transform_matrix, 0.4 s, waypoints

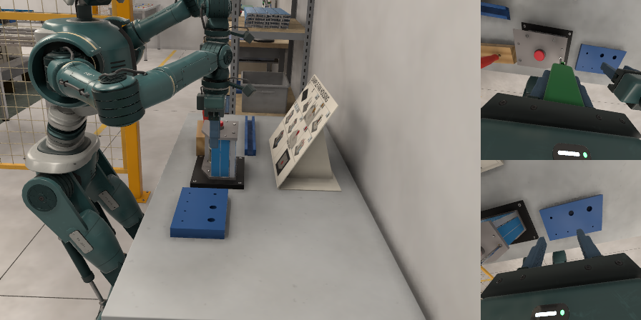R 409 -229 1003, 0 0 -100, 0 -100 0, 60. L 402 -67 1100, 1 0 -100, -8 -100 0, 42. Base. Camera 474 -1288 1390, 0 92 -39, 100 1 4
right matrix: 1.000 0.000 0.000 0.409 0.000 -1.000 -0.003 -0.229 0.000 0.003 -1.000 1.003; gripper: 0.060
left matrix: 0.996 -0.084 0.006 0.402 -0.084 -0.996 0.001 -0.067 0.006 -0.002 -1.000 1.100; gripper: 0.042
base: 0.000 0.000 0.000

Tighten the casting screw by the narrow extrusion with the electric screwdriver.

right matrix: 1.000 0.007 0.002 0.409 0.007 -1.000 0.001 -0.229 0.002 -0.001 -1.000 1.002
left matrix: 0.997 -0.071 0.004 0.402 -0.071 -0.998 0.002 -0.067 0.004 -0.002 -1.000 1.101; gripper: 0.032
